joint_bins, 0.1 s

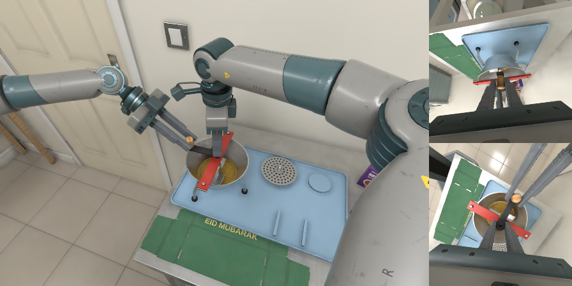R joints 111 17 -105 90 -70 82 139, 619 -28 185, 0 0 -100, 94 34 0, 25. L joints 93 45 -94 101 129 -48 130, 617 57 179, -1 -78 -62, 100 -1 0, 26. Torso joints 681. Base. Camera 223 -172 666, 63 24 -74, 34 -94 -2

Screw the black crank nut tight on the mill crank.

130 127 125 128 129 126 150 0 128 128 128 128 128 128 128 52 128 128 128 128
